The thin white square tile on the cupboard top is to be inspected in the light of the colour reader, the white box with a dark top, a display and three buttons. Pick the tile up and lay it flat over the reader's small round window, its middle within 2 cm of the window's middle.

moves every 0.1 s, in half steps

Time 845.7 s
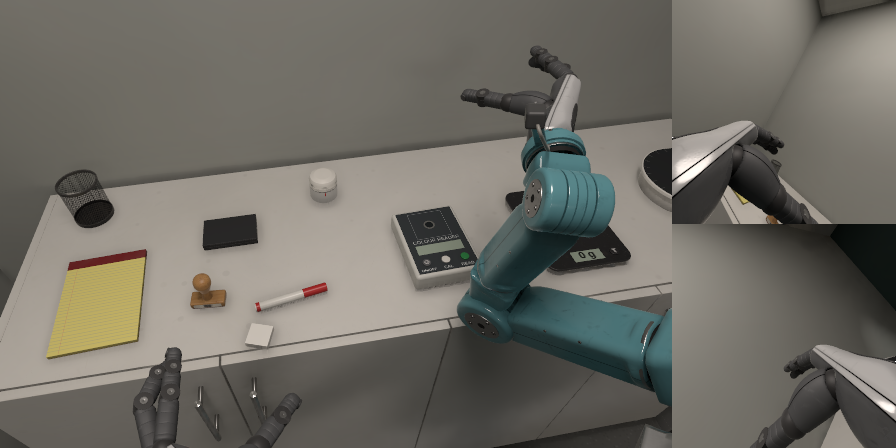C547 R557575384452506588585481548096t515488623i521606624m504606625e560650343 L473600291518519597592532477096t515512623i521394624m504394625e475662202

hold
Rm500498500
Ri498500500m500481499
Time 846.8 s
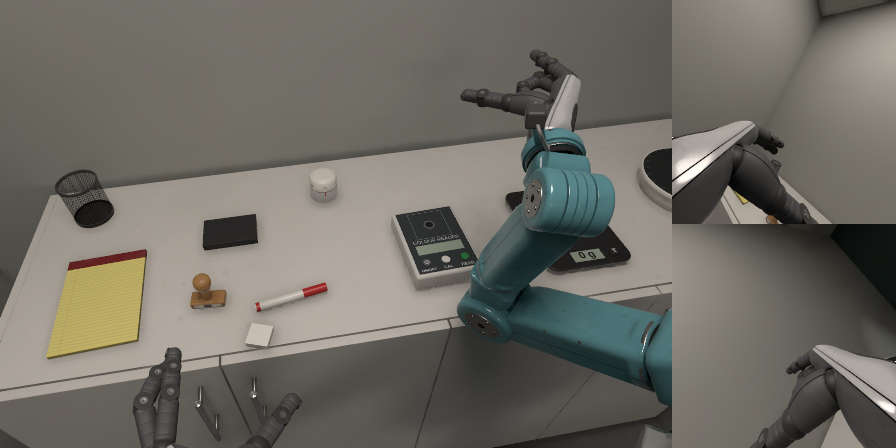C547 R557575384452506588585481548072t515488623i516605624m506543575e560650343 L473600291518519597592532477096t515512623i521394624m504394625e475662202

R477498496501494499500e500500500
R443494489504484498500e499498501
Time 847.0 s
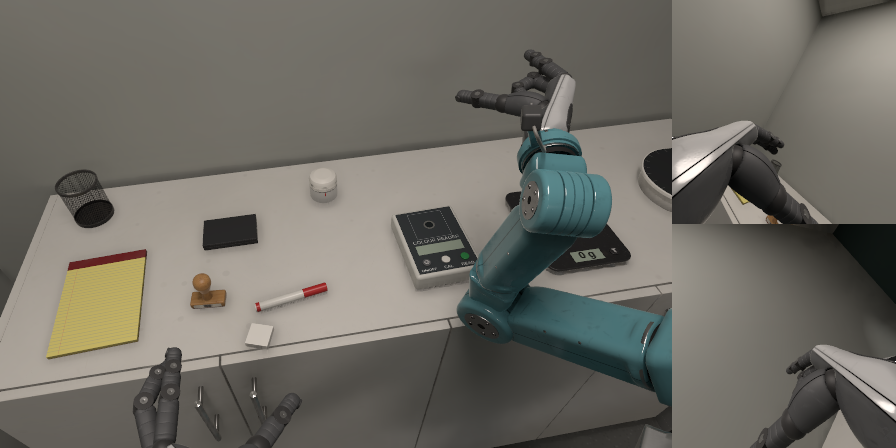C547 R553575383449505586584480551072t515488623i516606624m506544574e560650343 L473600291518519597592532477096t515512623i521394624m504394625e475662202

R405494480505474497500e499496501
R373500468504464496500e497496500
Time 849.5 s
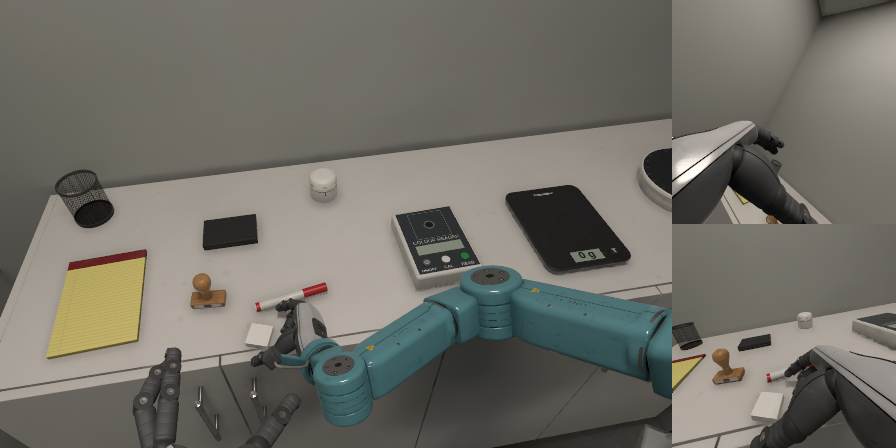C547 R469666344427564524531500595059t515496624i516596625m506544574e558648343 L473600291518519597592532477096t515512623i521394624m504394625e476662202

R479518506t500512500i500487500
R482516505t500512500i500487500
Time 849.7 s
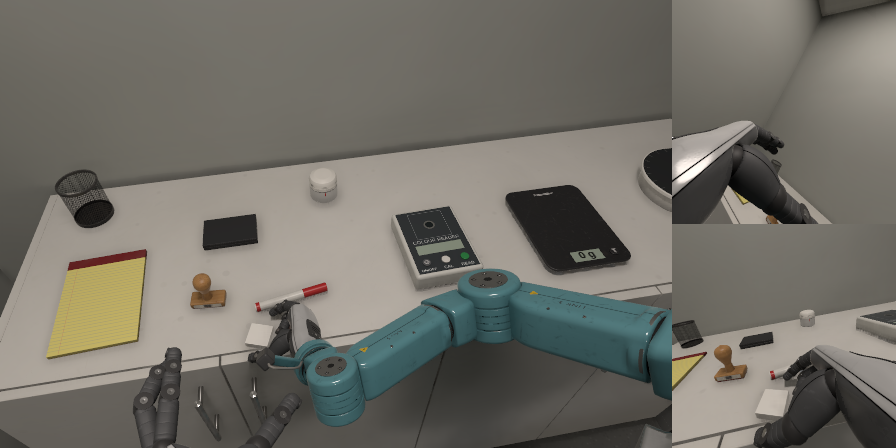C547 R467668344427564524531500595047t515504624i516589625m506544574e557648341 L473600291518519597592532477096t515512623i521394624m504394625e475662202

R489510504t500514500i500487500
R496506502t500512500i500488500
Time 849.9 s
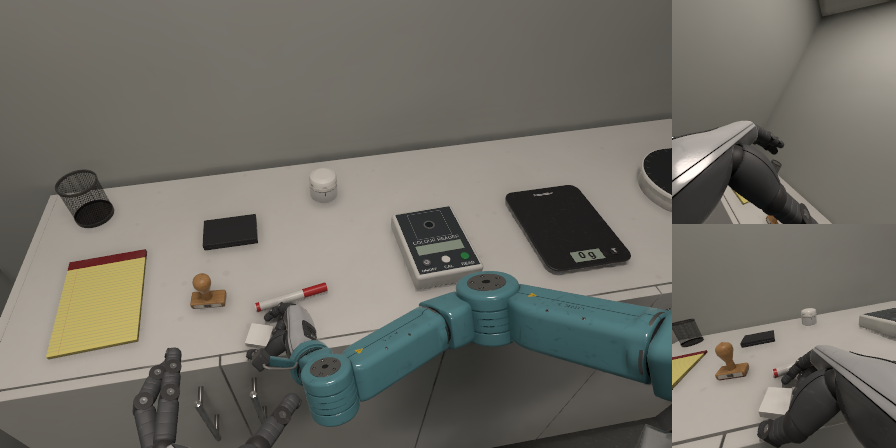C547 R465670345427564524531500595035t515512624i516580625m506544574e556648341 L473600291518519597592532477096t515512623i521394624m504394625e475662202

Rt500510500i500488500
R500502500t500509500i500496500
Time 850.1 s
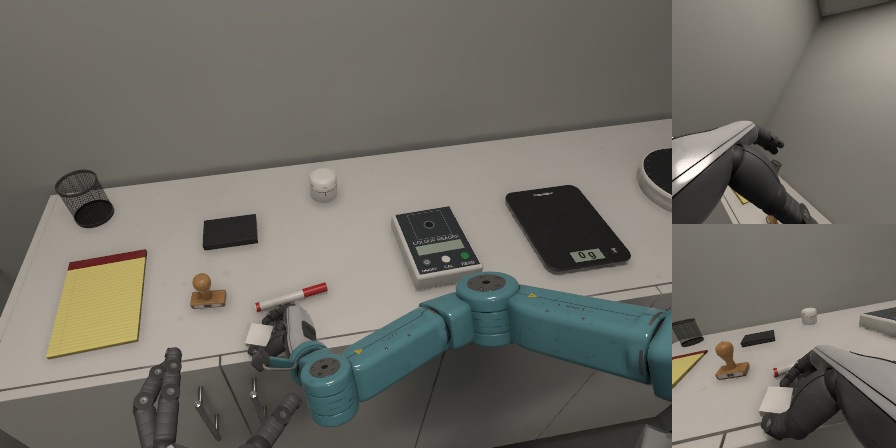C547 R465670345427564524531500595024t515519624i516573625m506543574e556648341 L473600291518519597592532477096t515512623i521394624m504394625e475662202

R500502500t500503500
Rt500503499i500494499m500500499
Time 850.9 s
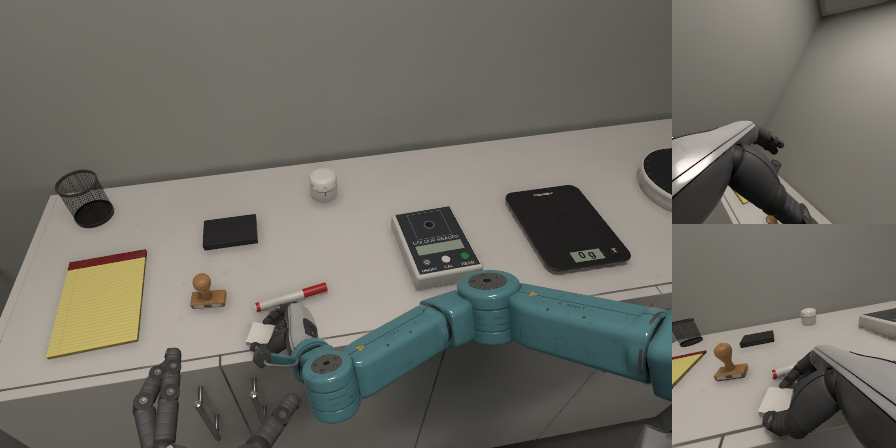C547 R466669345427565523531500595021t515521624i515570625m506544569e557648342 L473600291518519597592532477096t515512623i521394624m504394625e476662202

R536436526500498500500m500500497e524472542
R549434535500496500500t501518496i503482495m500500497e540474551
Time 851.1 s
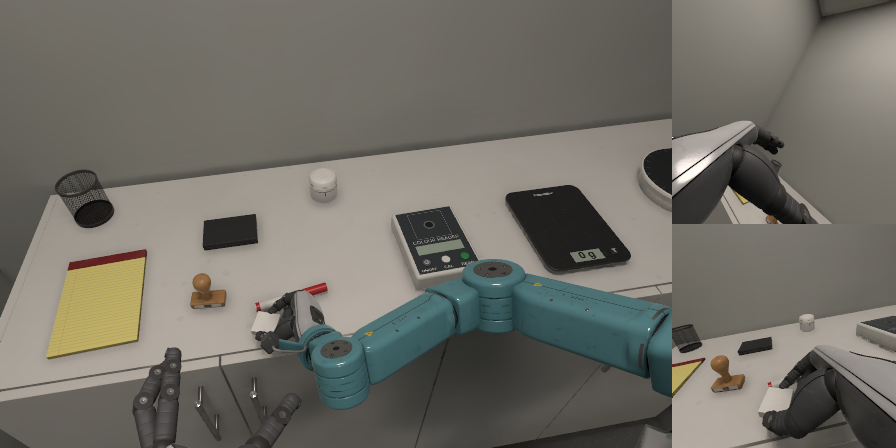C547 R470662348427565523530500595021t515520625i514570625m506544567e560645346 L473600291518519597592532477096t515512623i521394624m504394625e476662202

R565444547500494500500t501517496m500500497e560482559
R579462556500492500500t501516496i503483496e582488562
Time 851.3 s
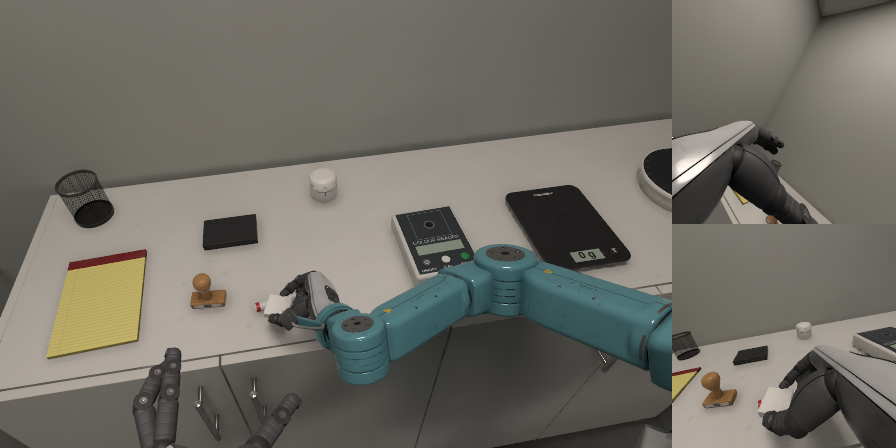C547 R475657351427564522529500596021t515520625i515570625m506544565e566643352 L473600291518519597592532477096t515512623i521394624m504394625e476662202

R587482561500492500500i503484496m500501498e599494560
R589496562500492500500e610494554
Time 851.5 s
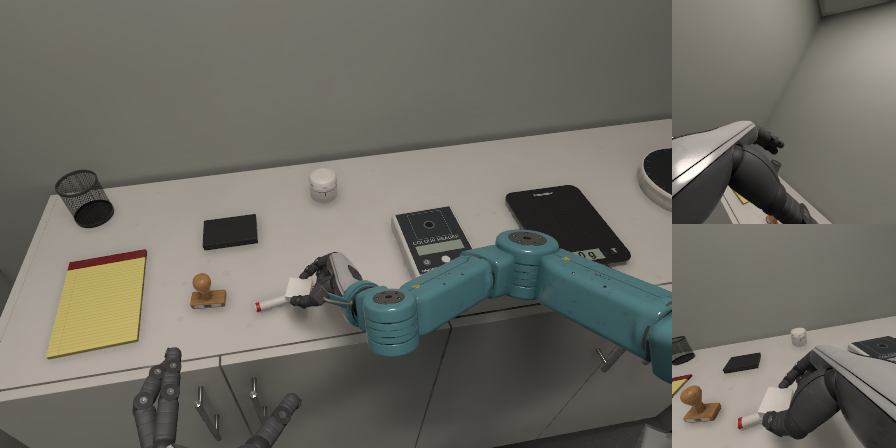C547 R486653359426564519525500597022t515520624i516570625m506544564e576642358 L473600291518519597592532477096t515512623i521394624m504394625e476662202

R589502562500492500500t501518496i502482495m500501499e619488546
R590502564500490500500t501519496i502481495
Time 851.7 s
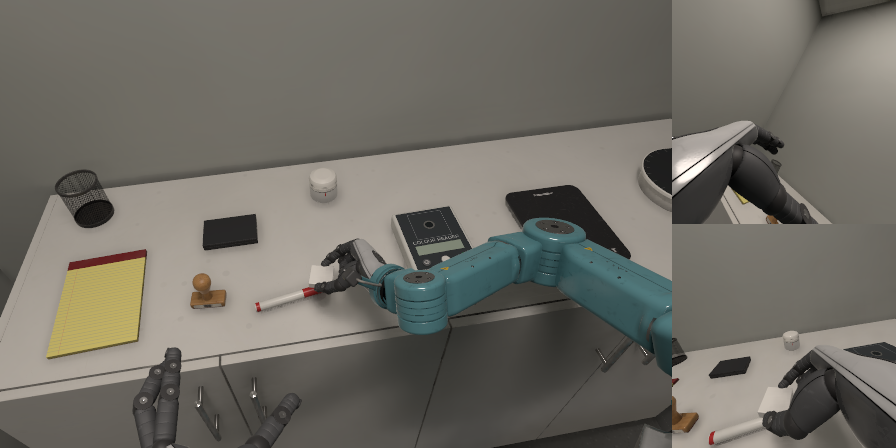C547 R495653365425564517522500598022t515520624i516570625m506545563e588641363 L473600291518519597592532477096t515512623i521394624m504394625e475662202

R590498564500490500500t501520495
R589500565500492500500
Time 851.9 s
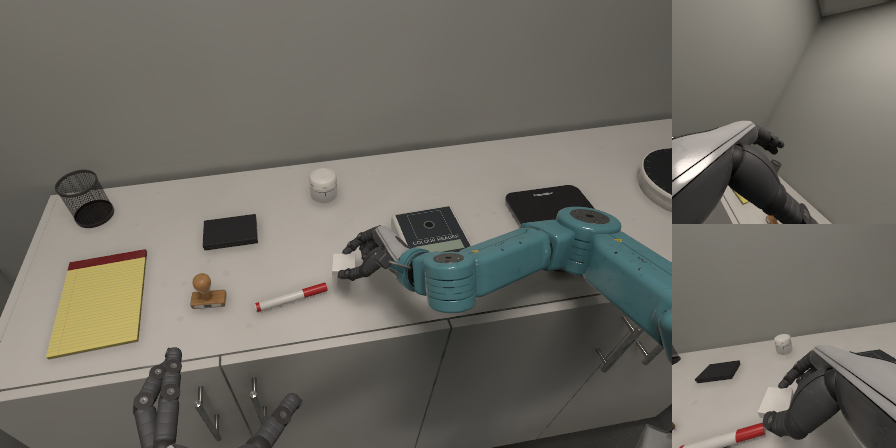C547 R505653371425564514518500598022t515520624i516570625m506545563e602639366 L473600291518519597592532477096t515512623i521394624m504394625e476662202

R588500564500492500500
R589500562500492500500e629438499
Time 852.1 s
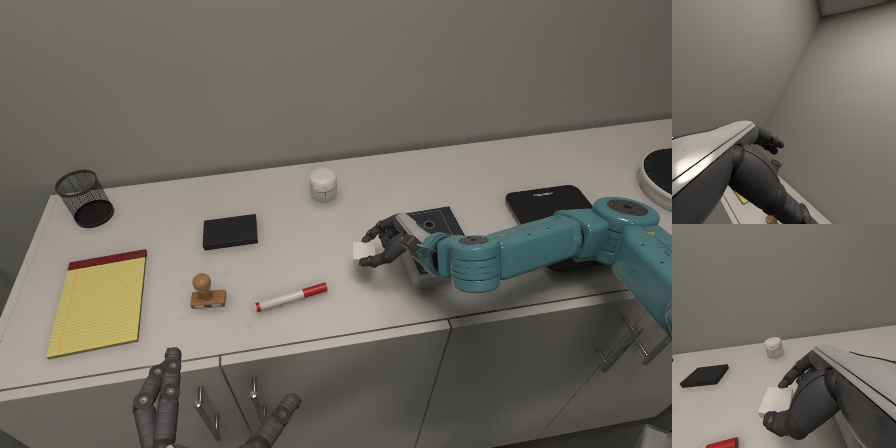C547 R514653378424564512515500599022t515521624i516570626m506545563e616635367 L473600291518519597592532477096t515512623i521394624m504394625e476662202

R590498564499492499500
R590498564499492499500t502519496
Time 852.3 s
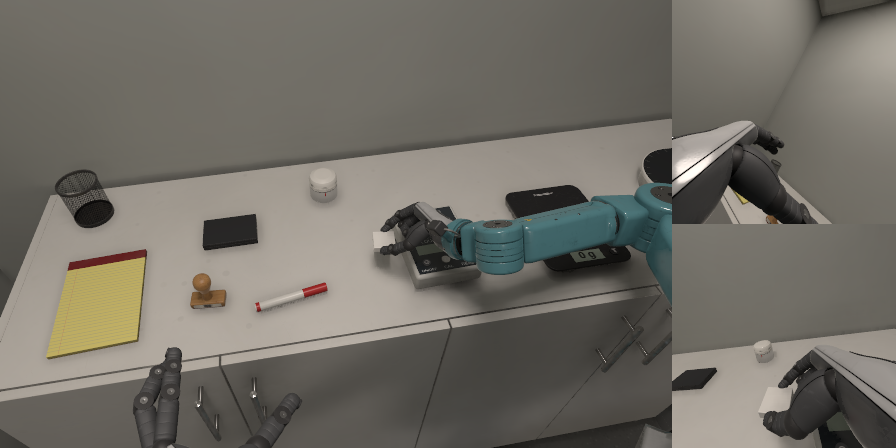C547 R524653384424564509512500599022t515521624i516570626m506545563e629627366 L473600291518519597592532477096t515512623i521394624m504394625e476662202

R590498564500490500500
R584506559500492500500
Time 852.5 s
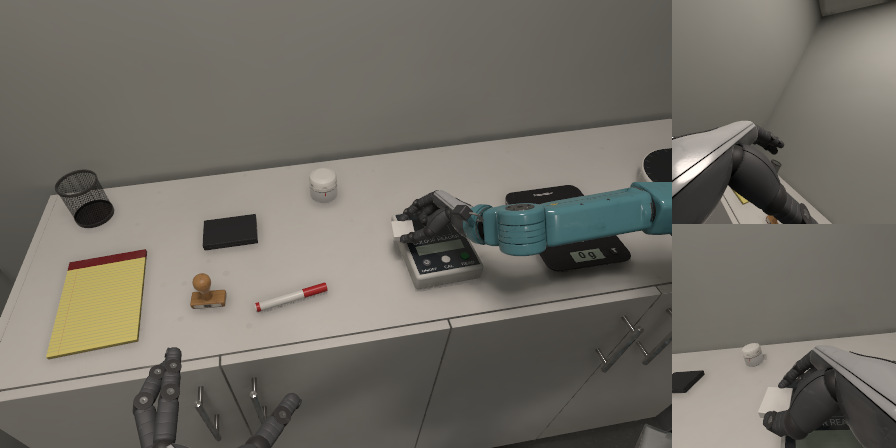C547 R534653391424564506509501600022t515521624i516570626m506545563e640619362 L473600291518519597592532477096t515512623i521394624m504394625e475662202

R573518551500494500500
R552528538500496500500
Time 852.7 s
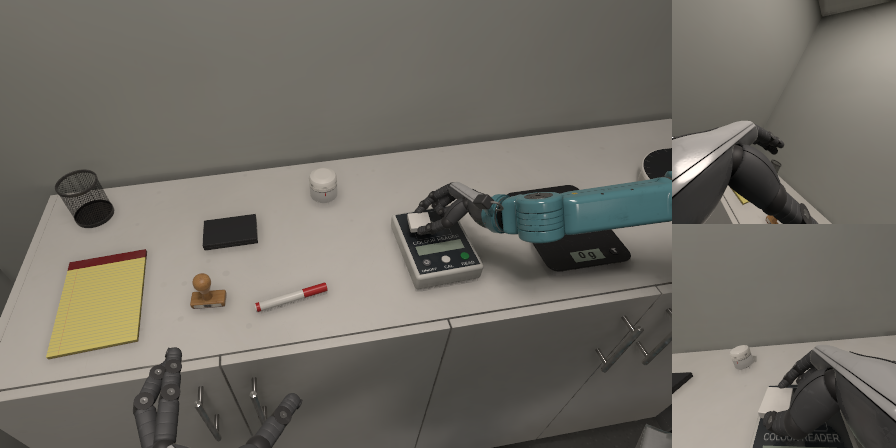C547 R541655396424564505506501600022t515521624i516570626m506545563e647612358 L473600291518519597592532477096t515512623i521394624m504394625e476662202

R533532523
R515526510
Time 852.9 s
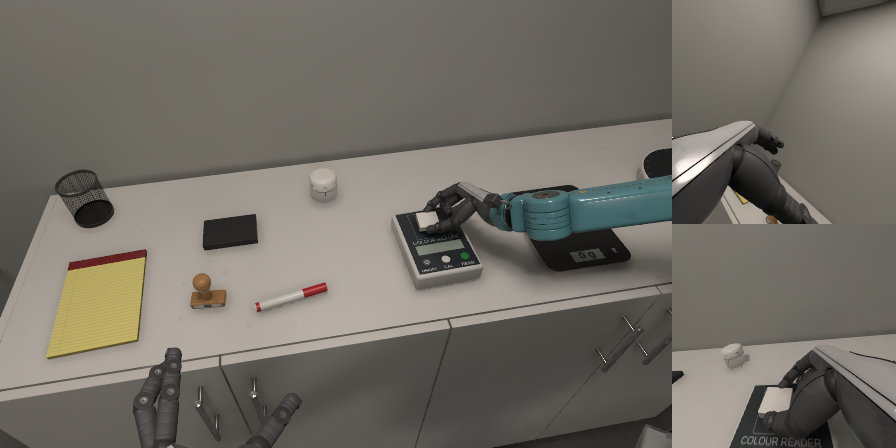C547 R545658399424564504506500600022t515521624i516570626m506545563e649610357 L473600291518519597592532477096t515512623i521394624m504394625e476662202

hold
hold
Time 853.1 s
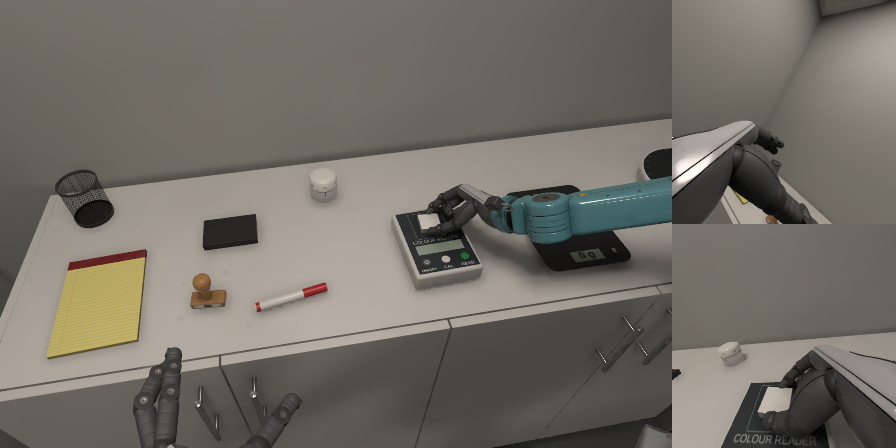C547 R546659399424564504506500600022t515521624i516570626m506545563e649610357 L473600291518519597592532477096t515512623i521394624m504394625e475662202

R500502500
hold
Rt502514497i501486496
R500500500t500505499i500495499
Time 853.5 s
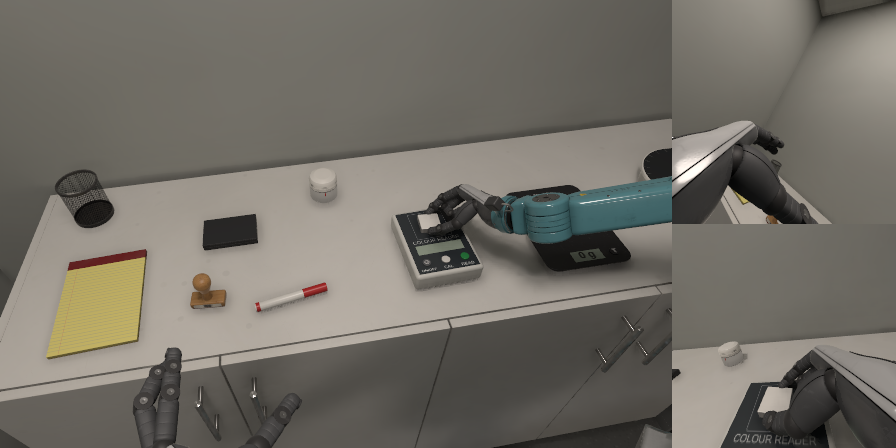C547 R546660399424564504506500600022t515520624i516570626m506545563e649610357 L473600291518519597592532477096t515512623i521394624m504394625e475662202

Rt500499500i500501500
R500498500i500501500
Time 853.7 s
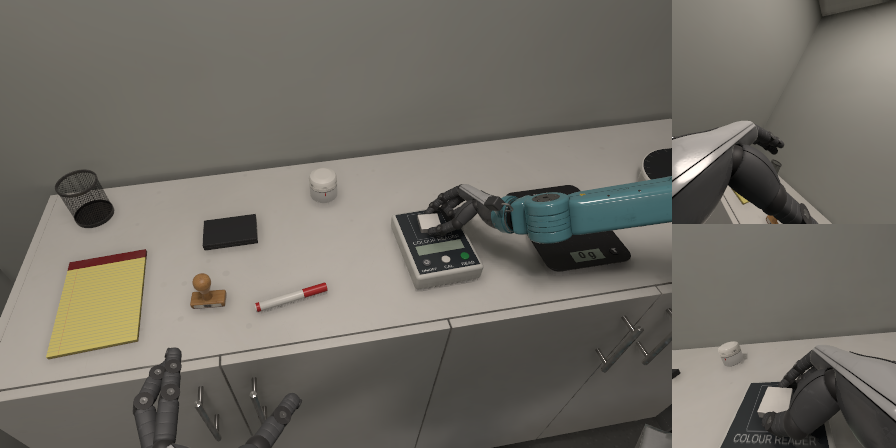C547 R546660399424564504506500600024t515519624i516571626m506545563e649610357 L473600291518519597592532477096t515512623i521394624m504394625e475662202

R500496500t500499500i501502500
R500484500t500498500i500502500
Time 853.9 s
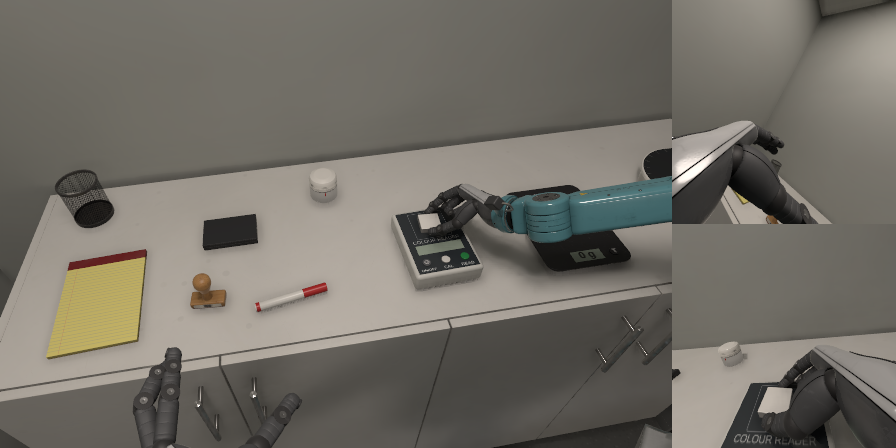C547 R546659399424565504506501600026t515518624i516573626m506545563e649610357 L473600291518519597592532477096t515512623i521394624m504394625e475662202

R500470500t500494500i500506500m500500502
R500452500t500490500i500511500m500499506
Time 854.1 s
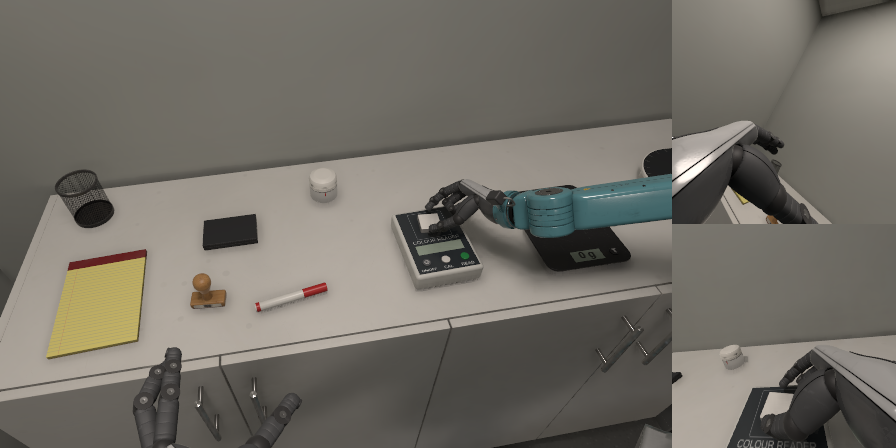C547 R546655399424564504506500600031t515515624i516576626m506545564e650609356 L473600291518519597592532477096t515512623i521394624m504394625e475662202

R500438500t500490500i499512500
R500430500t500494500m500500506
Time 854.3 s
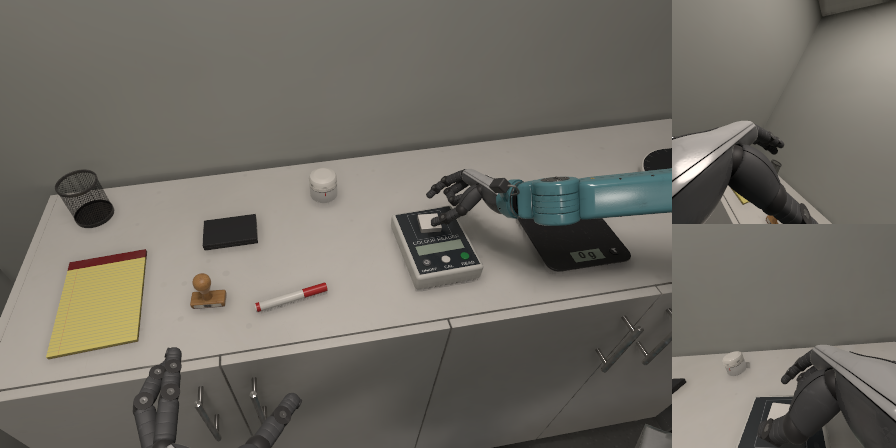C547 R546648399424564504506500600041t515509624i516584626m506544568e651607355 L473600291518519597592532477096t515512623i521394624m504394625e475662202

R500428500m500500506
R500438500
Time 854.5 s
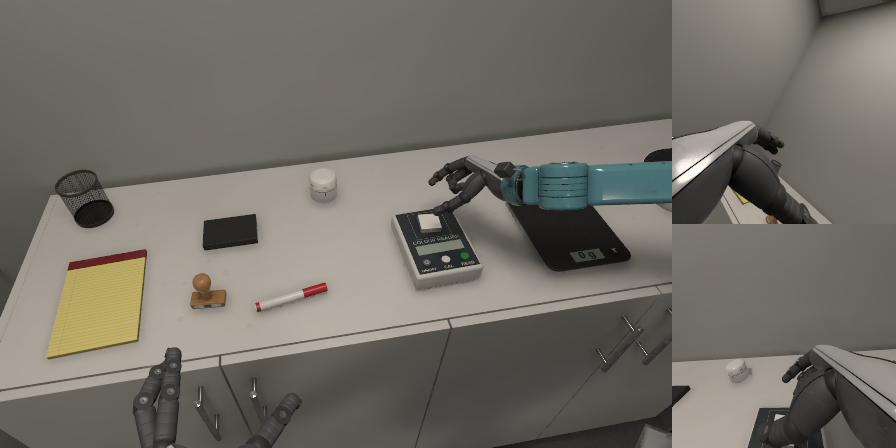C547 R546641399424564504506500600043t515507624i515586626m506544572e652605355 L473600291518519597592532477096t515512623i521394624m504394625e475662202

R500452500
R499472501
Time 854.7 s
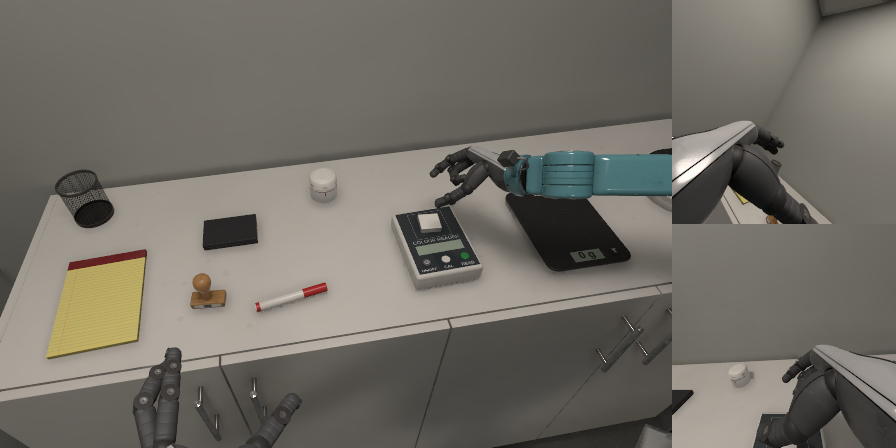C547 R546636399424565504506500600043t515507624i515586626m506544574e652604354 L473600291518519597592532477096t515512623i521394624m504394625e475662202

hold
hold
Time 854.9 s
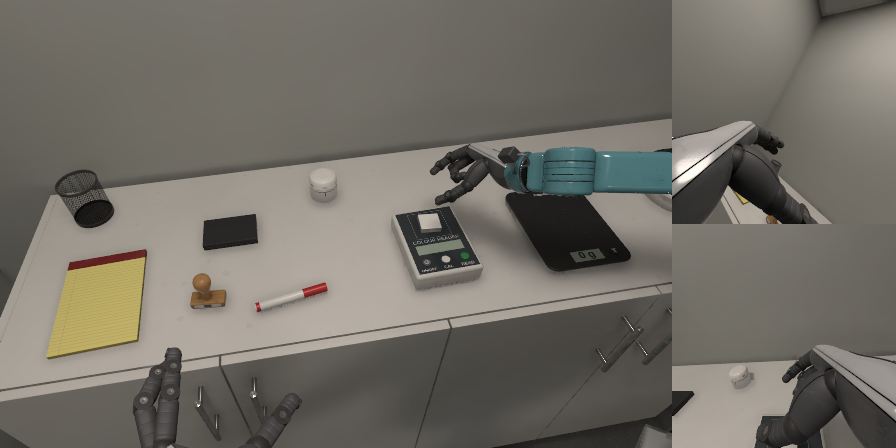C547 R546636399424565504506500600043t515507624i515586626m506544574e652604354 L473600291518519597592532477096t515512623i521394624m504394625e475662202

hold
hold
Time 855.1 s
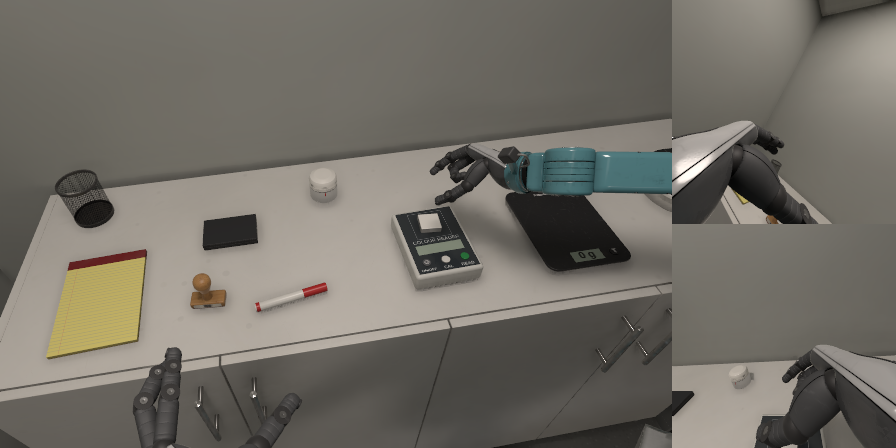C547 R546636399424564504506500600043t515507624i515586626m506544574e652604354 L473600291518519597592532477096t515512623i521394624m504394625e475662202

hold
hold
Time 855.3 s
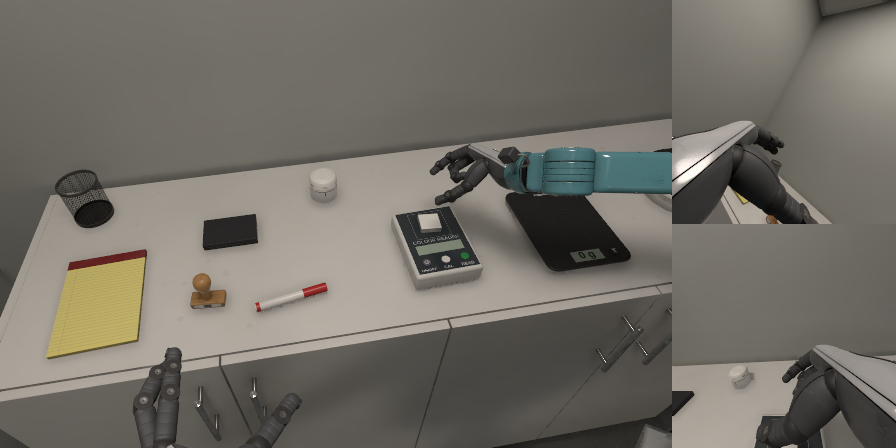C547 R546636399424564504506500600043t515507624i515586626m506544574e652604354 L473600291518519597592532477096t515512623i521394624m504394625e475662202

hold
hold
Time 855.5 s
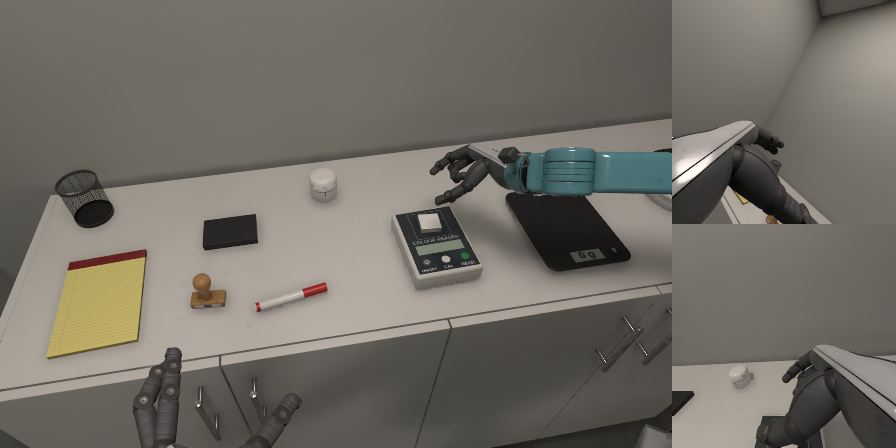C547 R546636399424564504506500600043t515507624i515586626m506544574e652604354 L473600291518519597592532477096t515512623i521394624m504394625e475662202

done
